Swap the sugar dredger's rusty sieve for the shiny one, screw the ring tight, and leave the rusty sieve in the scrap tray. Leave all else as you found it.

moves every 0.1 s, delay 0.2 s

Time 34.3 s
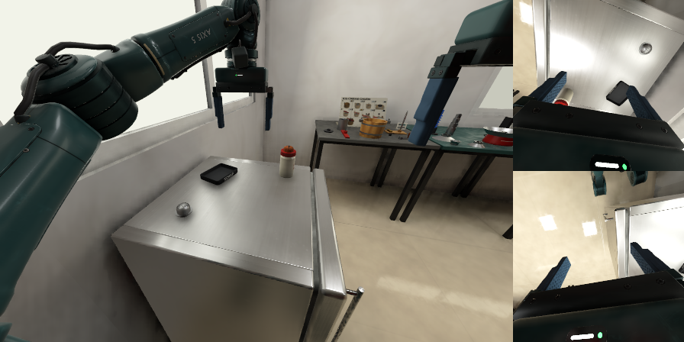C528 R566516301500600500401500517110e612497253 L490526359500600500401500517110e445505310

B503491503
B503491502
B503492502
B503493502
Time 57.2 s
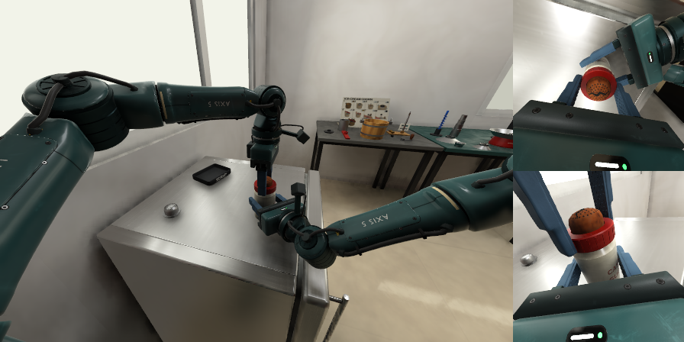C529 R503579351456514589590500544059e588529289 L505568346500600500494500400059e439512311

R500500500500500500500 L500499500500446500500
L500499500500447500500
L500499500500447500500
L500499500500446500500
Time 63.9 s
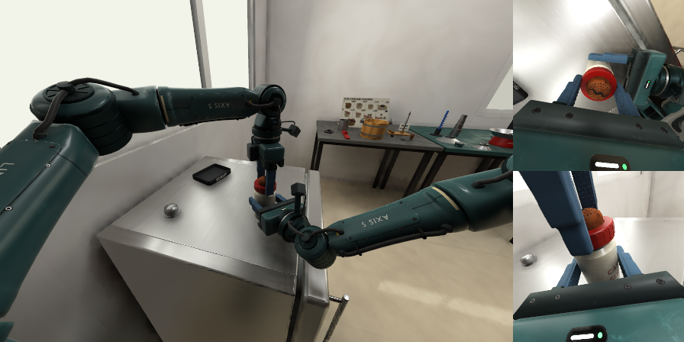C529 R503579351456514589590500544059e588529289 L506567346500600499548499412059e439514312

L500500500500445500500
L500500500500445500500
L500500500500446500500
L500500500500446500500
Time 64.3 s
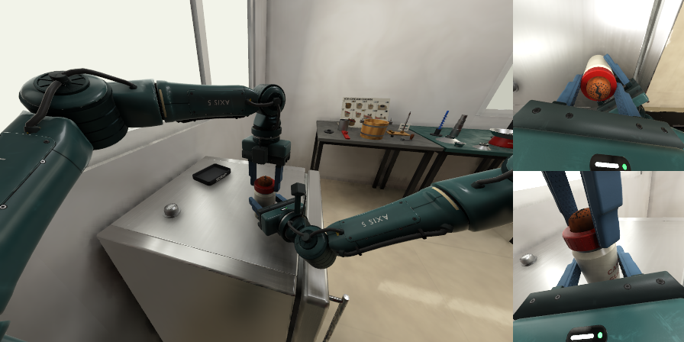C529 R503579351456514589590500544059e588529289 L506567347501600499597499476059e439511310

L500500500500445500500
L500500500500445500500
L500500500500446501500
L500500500500446501500
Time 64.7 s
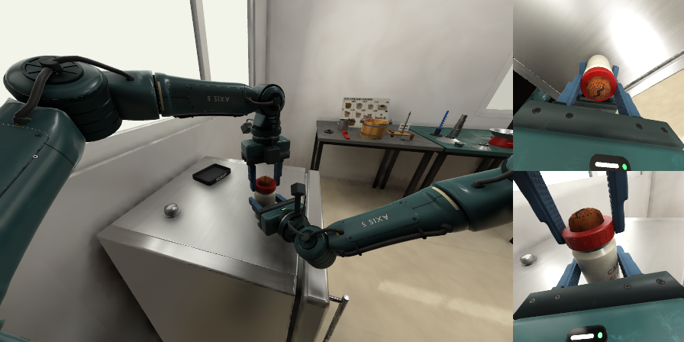C529 R503579351456514589590500544059e588529289 L506567347501600500583499556059e440507308

L500500500500446500500
L499500500500445500500
L500500500500456500500
L500500500500478501500
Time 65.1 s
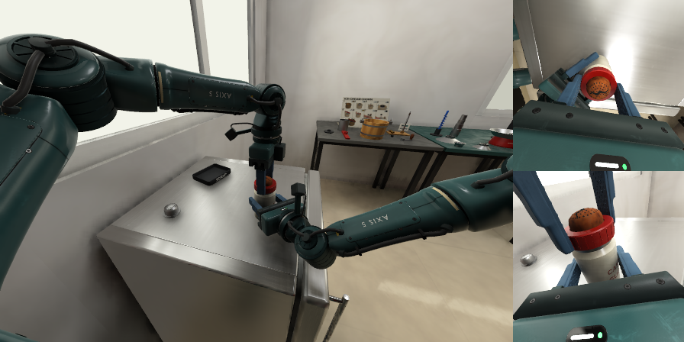C529 R503579351456514589590500544059e588529289 L505567347501600501514499599059e443503305

hold
hold
L500499500500500500500
hold
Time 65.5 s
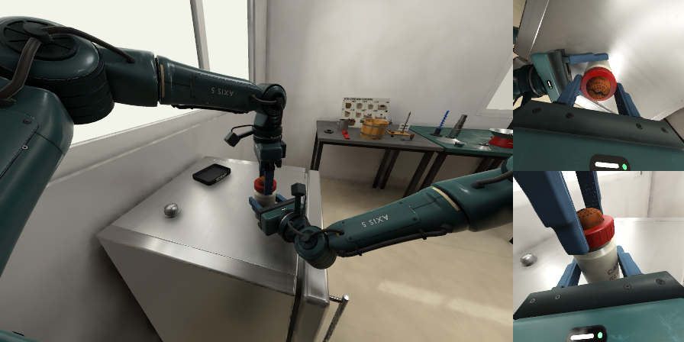C529 R503579351456514589590500544059e588529289 L505567347500600501484499599059e444502304

hold
hold
L500498500
hold
L500498500
L500498500
L500497500
R500500500 L500500500
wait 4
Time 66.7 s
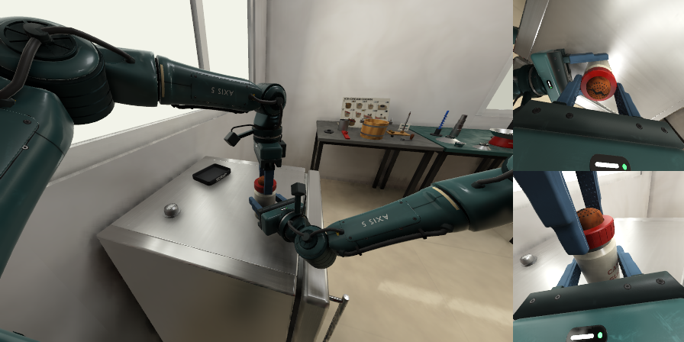C529 R503579351456514589590500544059e588529289 L505567347500600501484499599059e444502304

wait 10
L500500500
hold
hold
L500500500500500500515
hold
hold
hold
hold
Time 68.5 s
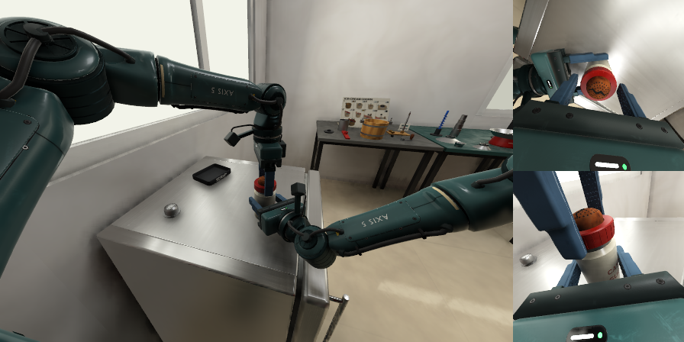C529 R503579351456514589590500544059e588529289 L505567347500600501484499599074e444502304

hold
L500500500500506500500
L500500499500527500500
L500500499500548500500
L500500500500557500500
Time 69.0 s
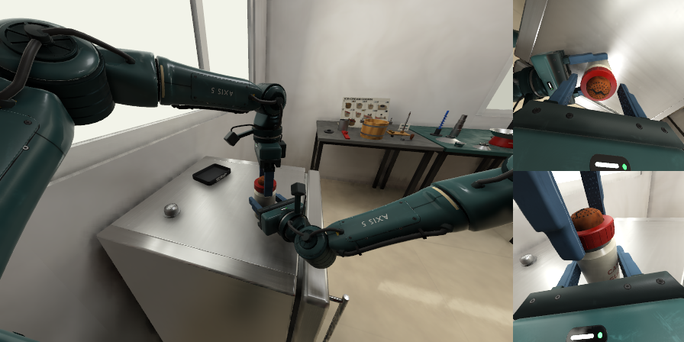C529 R503579351456514589590500544059e588529289 L505567347500600501502499600074e443503305

L499500500500558500500
L500500500500558500500
L500500500500559500500
L500500500500558500500
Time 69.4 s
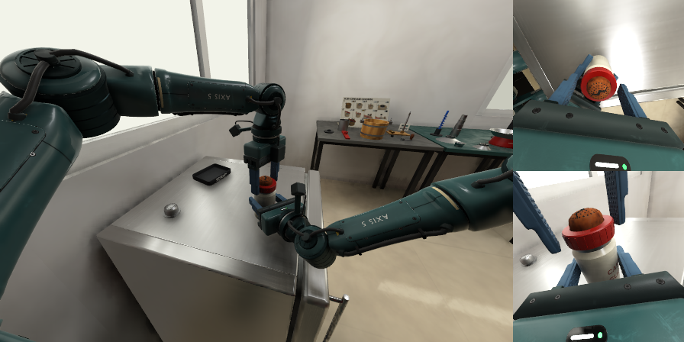C529 R503579351456514589590500544059e588529289 L506567347501600500579499562074e440508309

L500500500500558500500
L500500500500558500500
L500500499500559500500
L500500499500559500500
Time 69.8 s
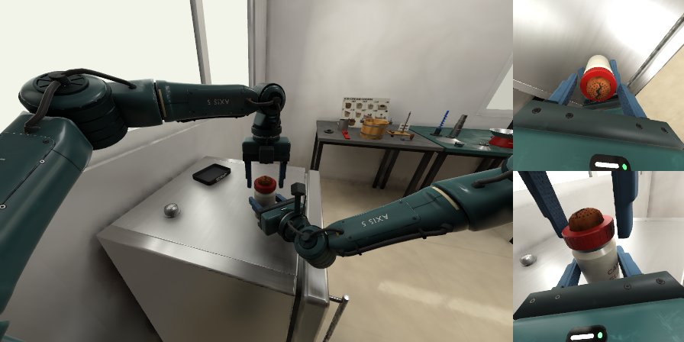C529 R503579351456514589590500544059e588529289 L506567347500600499597499477074e439514311

L500500500500558500500
L500501500500558500500
L500500500500552500500
L500500500500531500500
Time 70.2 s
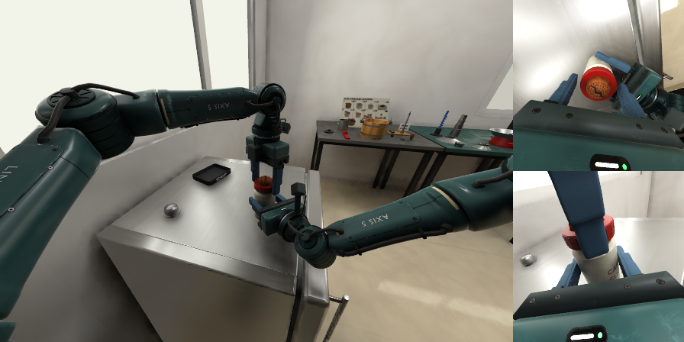C529 R503579351456514589590500544059e588529289 L506567346500600499543499410074e438518313

L501500500500510500500
hold
hold
hold
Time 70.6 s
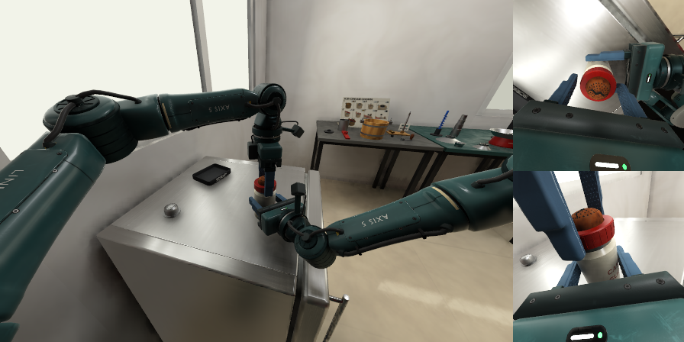C529 R503579351456514589590500544059e588529289 L506567346499600499516499401074e439520314

L500500500500500500460
L500500500500500500460
L500500500500500500460
L500500500500500500460
L500500499500500500490
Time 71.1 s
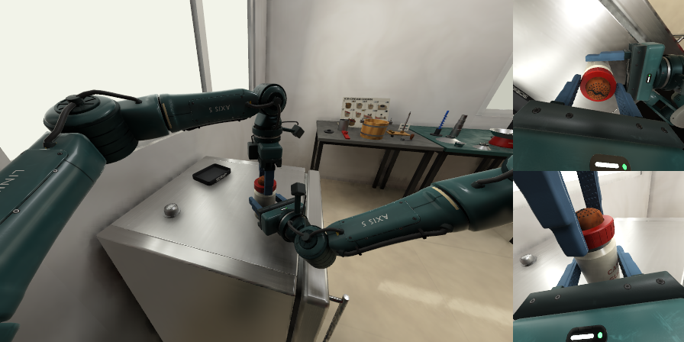C529 R503579351456514589590500544059e588529289 L506567346499600499516499401059e439520314

R500499500 L500500499500500500490
L500500499500500500490
L500500500
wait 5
L500500500500495500500
L500500500500475500500
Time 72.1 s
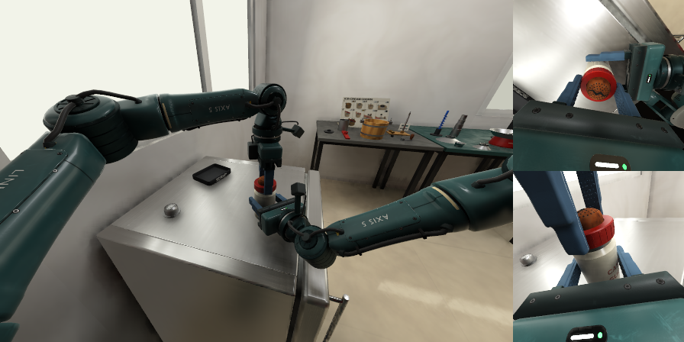C529 R503579351456514589590500544059e588529289 L506567346499600499516500401059e439520314

L500500500500455499500
L500500500500446499500
L499500500500445500500
L499500499500446500500
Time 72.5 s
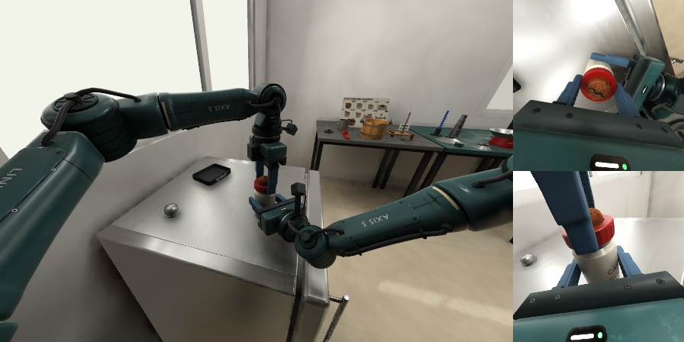C529 R503579351456514589590499544059e588529289 L506567346500600499559499420059e438518313

L500500499500446500500
L500499500500446500500
L500500500500446500500
L499500499500445500500
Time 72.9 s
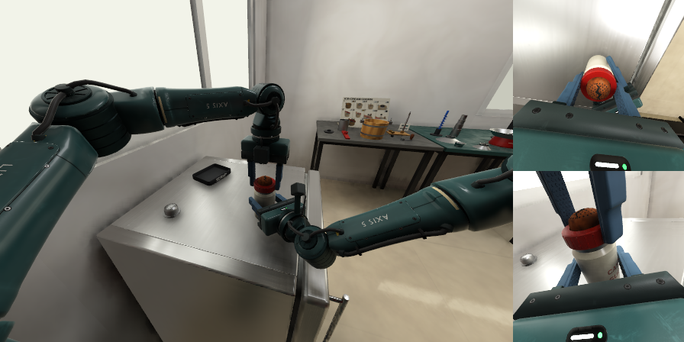C529 R503579351456514589590499544059e588529289 L506567347501600500600499490059e438515312

L499500499500445500500
L500499500499445500500
L500499500499445501500
L500499499500446501500
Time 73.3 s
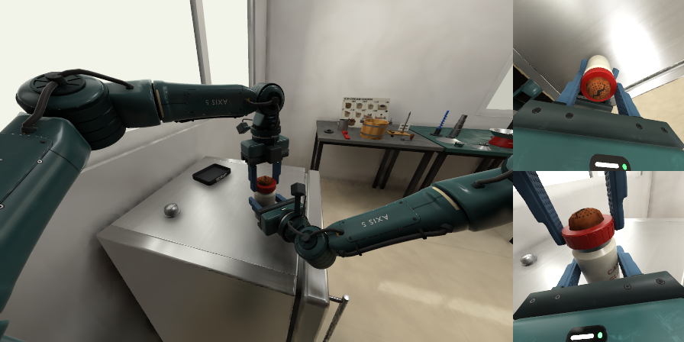C529 R503579351456514589590499544059e588529289 L505567347501600501574499567059e439511310

L500500499500446500500
L500500499500451500500
L500500500500471500500
hold
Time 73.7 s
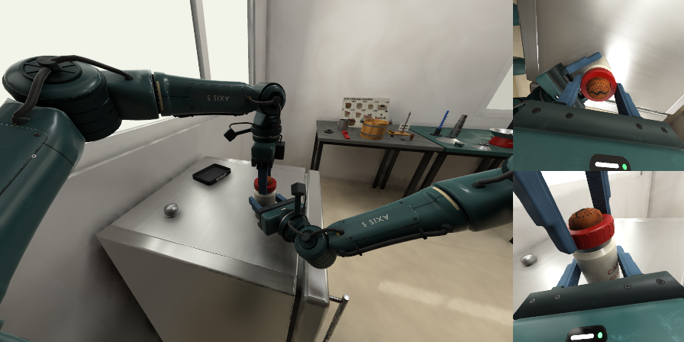C529 R503579351456514589590500544059e588529289 L505567347501600501500499600059e440507308

hold
hold
L500499500
L500498499
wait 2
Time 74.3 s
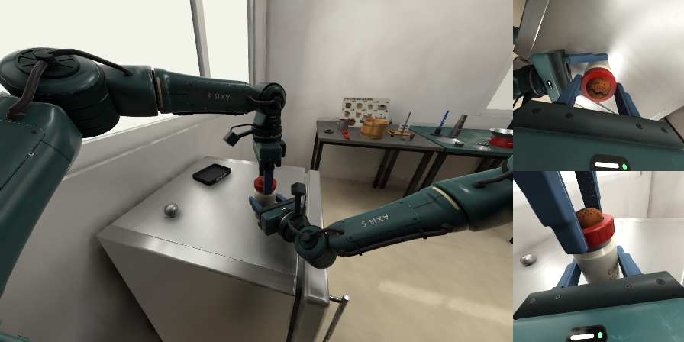C529 R503579351456514589590500544059e588529289 L505566347501600501484499599059e440507308

L500499500
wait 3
L500498499
hold
L500497500
hold
R500500500500500500500 L500500500
hold
hold
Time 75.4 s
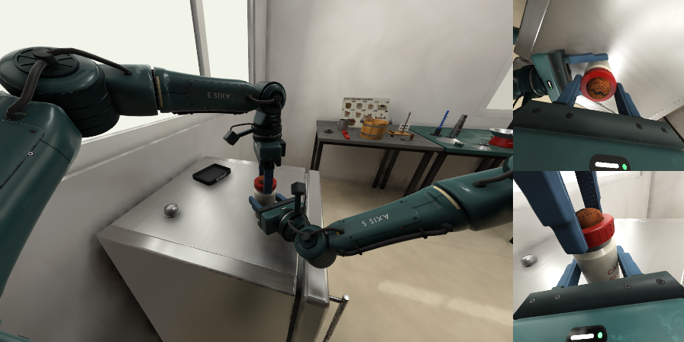C529 R503578351456514589590500544059e588529289 L505566347501600501484499599059e440507308

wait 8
L500500500
hold
L500501500
hold
hold
hold
L500500500500500500515
hold
hold
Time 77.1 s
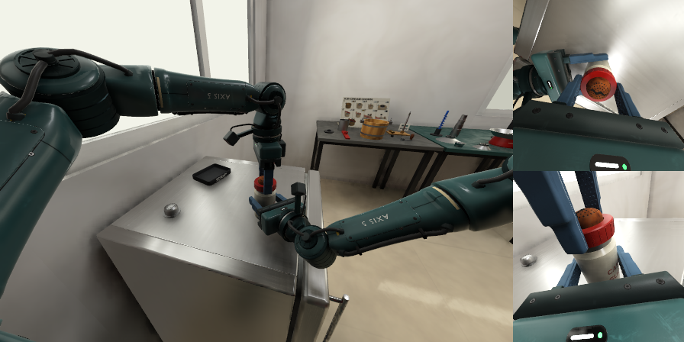C529 R503578351456514589590500544059e588529289 L505566347501600501484499599059e440507308

hold
hold
hold
L500500500500509500500
L500500500500532500500
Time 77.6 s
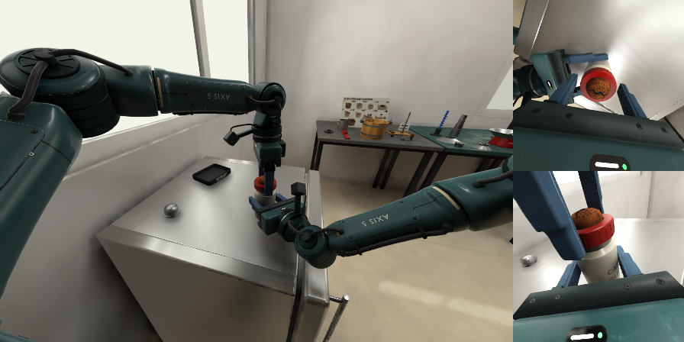C529 R503578351456514589590500544059e588529289 L505566347501600501484499599074e440507308

L500500499500551500500
L500500499500557500500
L500500500500558500500
L500500501500559500500
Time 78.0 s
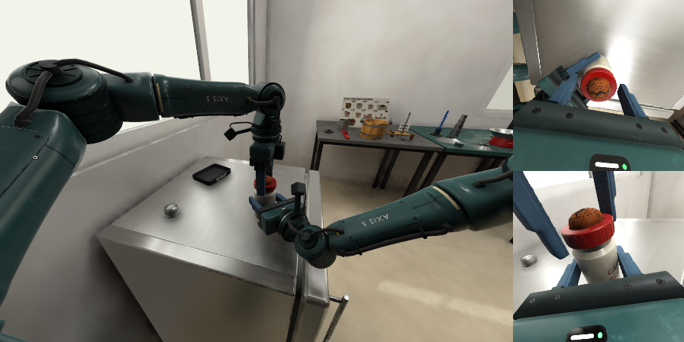C529 R503578351456514589590500544059e588529289 L505566347501600500548499587074e439511310

L500500500500559500500
L500500499500558500500
L500500499500558500500
L500501500500558500500
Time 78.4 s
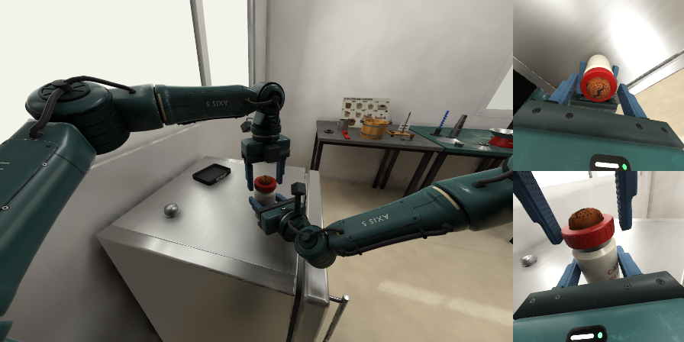C529 R503578351456514589590500544059e588529289 L506566347501600499599499516074e438516312

L500500500500559500500
L500500500500559500500
L501500500500558499500
L500501500500558500500
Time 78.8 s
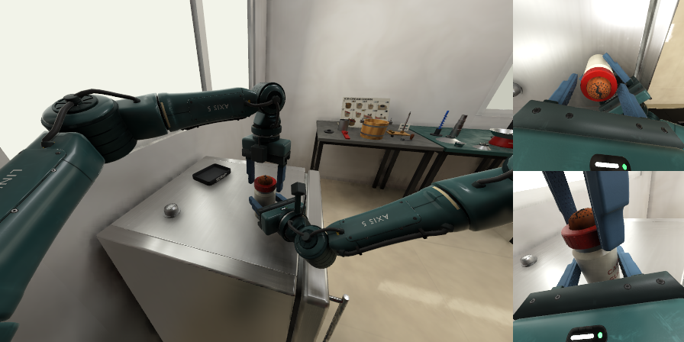C529 R503578351456514589590500544059e588529289 L506566346500600498574499433074e438520314

L500500500500549500500
L500500499500526500500
hold
hold
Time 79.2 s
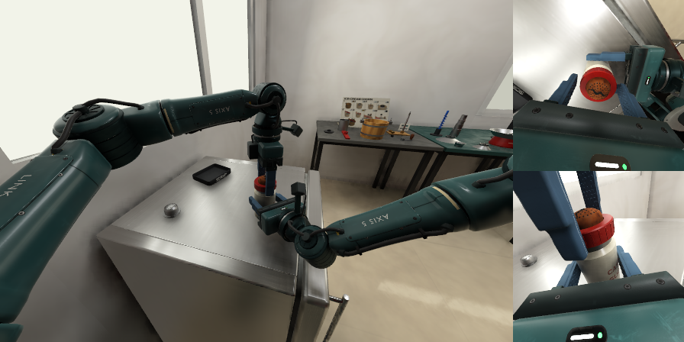C529 R503578351456514589590500544059e588529289 L506567346499600499516499401074e439523315

L500500500500500500500
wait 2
L500500500500500500460
L500500500500500500460
L500500500500500500460
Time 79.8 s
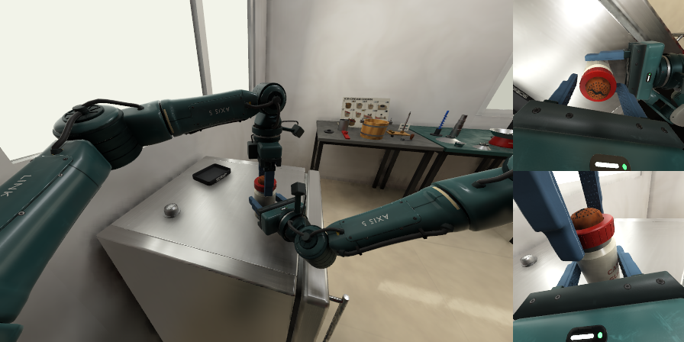C529 R503578351456514589590500544059e588529289 L506567346499600499515499401074e438523315

L500499500500500500460
L500499500500500500490
L500500500500500500490
L500500500500500500490
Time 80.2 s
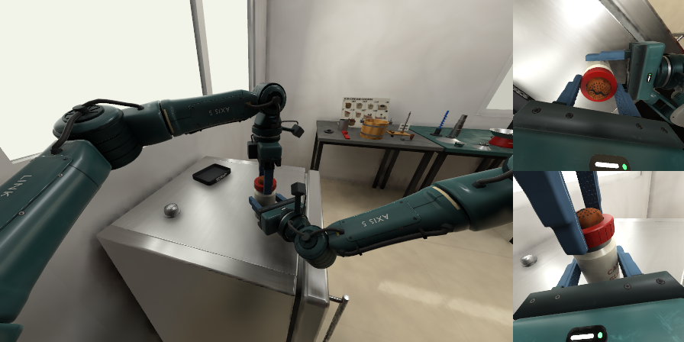C529 R503578351456514589590500544059e588529289 L506567346499600499515499401059e438523315

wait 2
L500500500500491500500
L500499499500468500500
L500499499500450500500
L500499500500454500500
L500500500500475500500
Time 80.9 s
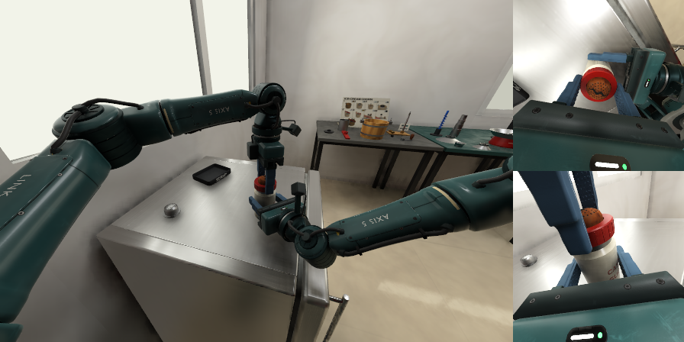C529 R503578351456514589590500544059e588529289 L506567346500600499546499411059e438522315

hold
L500500500500499500500
hold
L500499500
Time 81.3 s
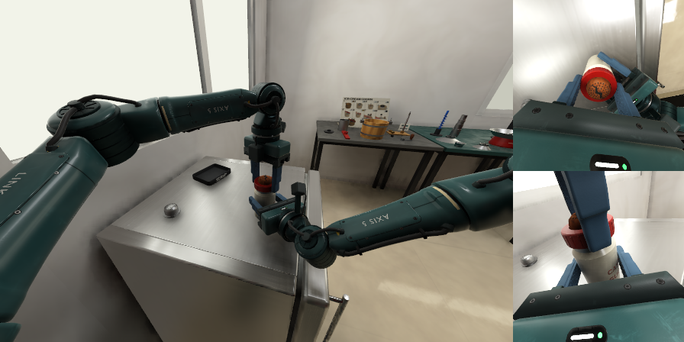C529 R503578351456514589590500544059e588529289 L506567346500600499573499431059e438521315

L500498500
hold
L500498500
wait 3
L500499500
hold
hold
L500499500500500500515
hold
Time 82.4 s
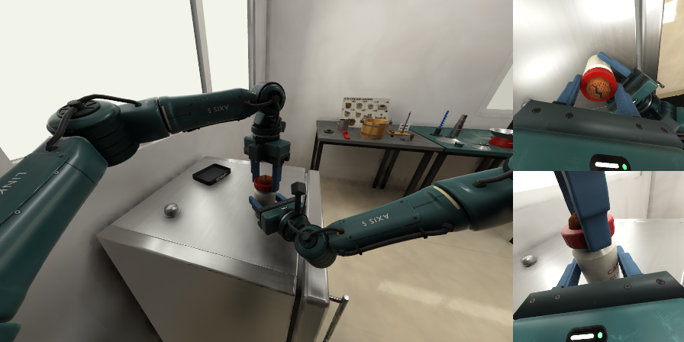C529 R503578351456514589590500544059e588528289 L506566346500600499572499431059e438521315

hold
hold
hold
hold
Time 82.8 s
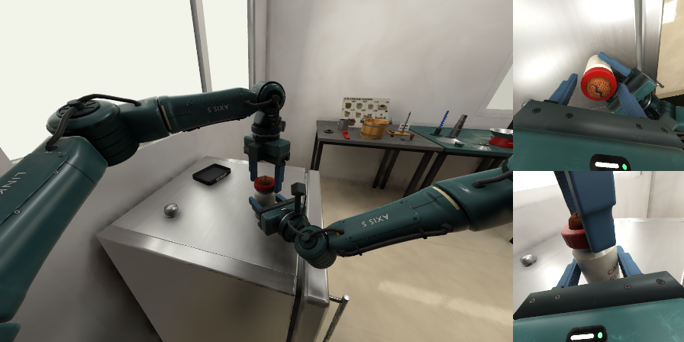C529 R503579351456514589590500544059e588529289 L506566346500600499572499431074e438521315

L500501500500500500460
L500501500500500500460
L500500500500500500460
L500500499500500500460
L500500500500500500490
L500500500500500500490
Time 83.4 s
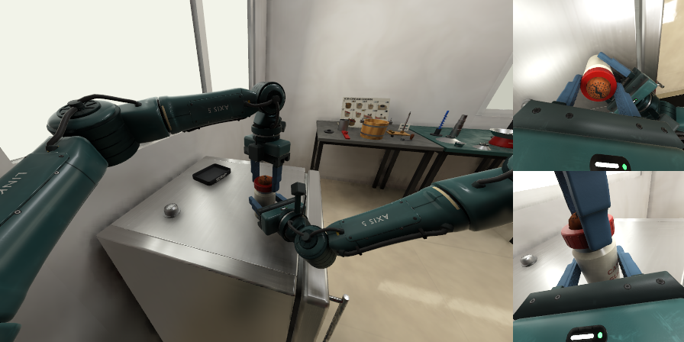C529 R503578351456514589590500544059e588529289 L506566346500600499572499431059e438521315

L500500500500500500490
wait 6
L500500500500497500500
L500500500500489500500
L500500500500482500500
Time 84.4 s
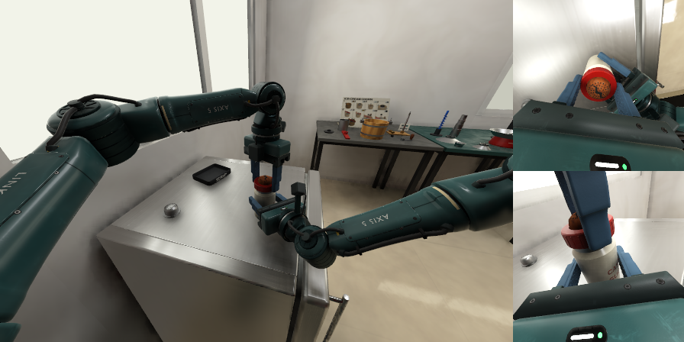C529 R503578351456514589590500544059e588529289 L506566346500600499574499432059e438521315

L500500500500480500500
L500500499500480501500
L500500499500480501500
L500500500500480500500
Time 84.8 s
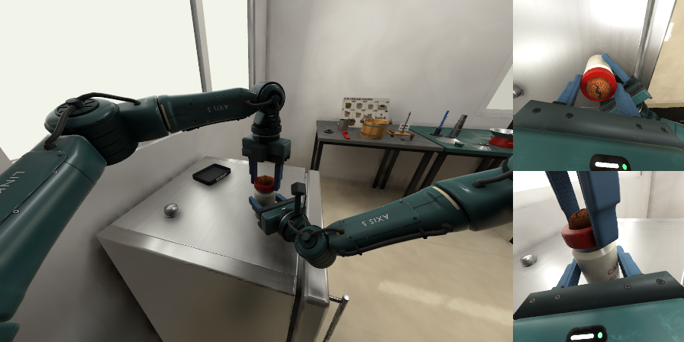C529 R503578351456514589590500544059e588529289 L506566346501600499590499456059e438520314

L499500500500480500500
L499500500500480501500
L500500500499480501500
L500500500499480501500
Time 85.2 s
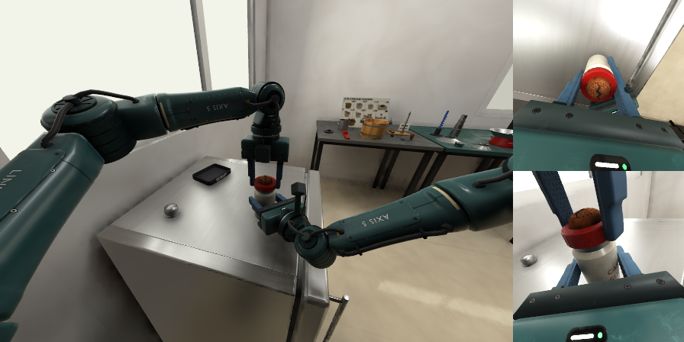C529 R503578351456514589590500544059e588529289 L506566347501600499599499486059e438519314

L500500500500480501500
L500500499500481500500
L500500499500481500500
L499500500500487500500
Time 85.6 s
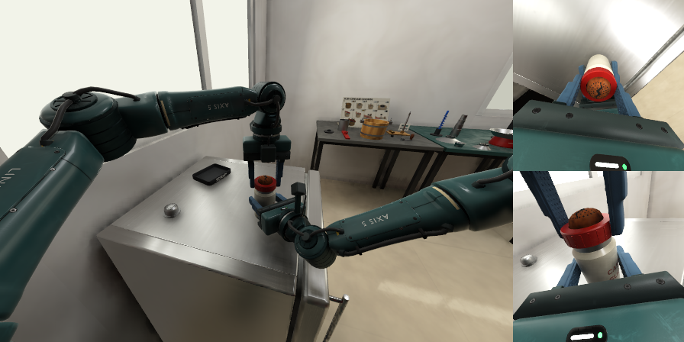C529 R503578351456514589590500544059e588529289 L506566347501600499599500517059e438518313

L500500500
hold
hold
L500500500500491500500
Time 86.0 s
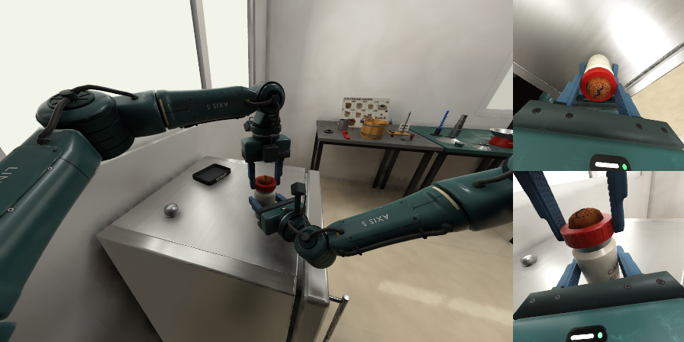C529 R503578351456514589590500544059e588529289 L506566347501600499596499528059e438518313

L500500500500470501500
L500500499500453501500
L500500499500446501500
L499499500499446500500
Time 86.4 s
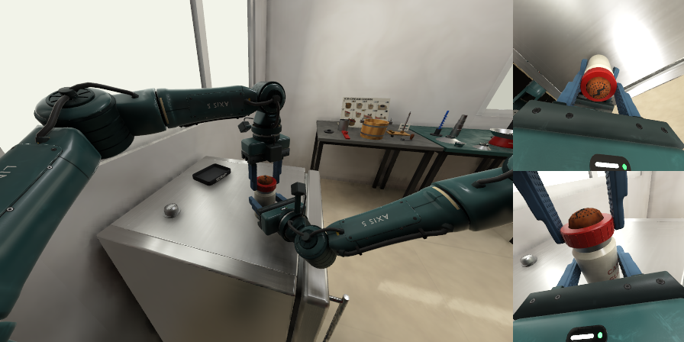C529 R503578351456514589590500544059e588529289 L506566347501600499577500564059e438516313

L499500500499446500500
L500500500500445501500
L500500499500447501500
L500499499500464500500
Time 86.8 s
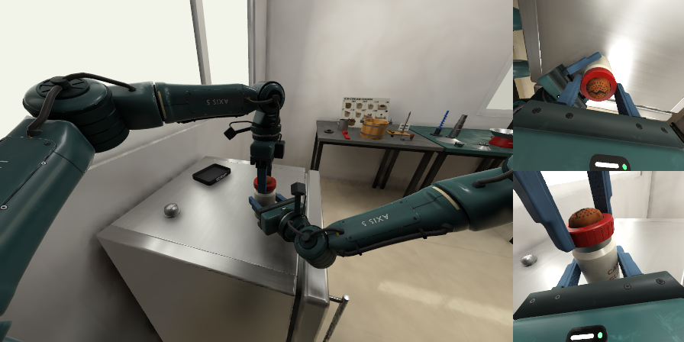C529 R503578351456514589590500544059e588529289 L505566347501600499504501600059e439513311

hold
L500500500499498500500
hold
hold
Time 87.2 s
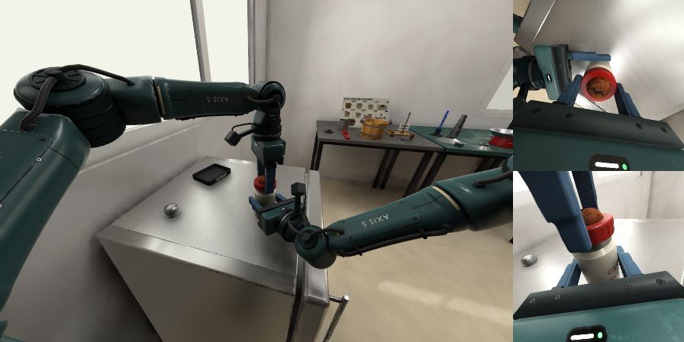C529 R503578351456514589590500544059e588529289 L505566347501600499472501596059e439512310

L500499500
L500498500
hold
hold
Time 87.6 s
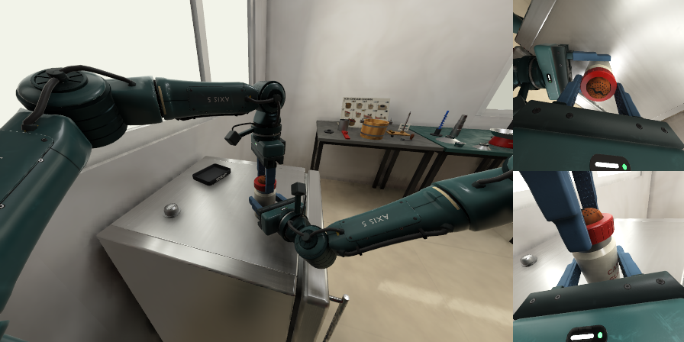C529 R503578351456514589590500544059e588529289 L505566347501600499472501596059e439512310

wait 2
L500499500
hold
L500499500
L500499500
hold
L500499500
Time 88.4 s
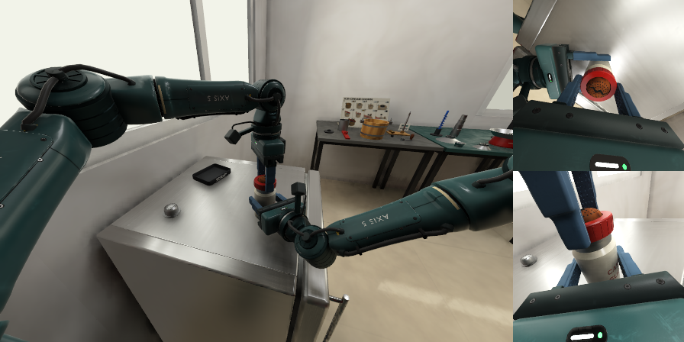C529 R503578351456514589590500544059e588529289 L505565347501600499472501596059e440511310

hold
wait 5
L500493500
L500486500
L500480499500501500500
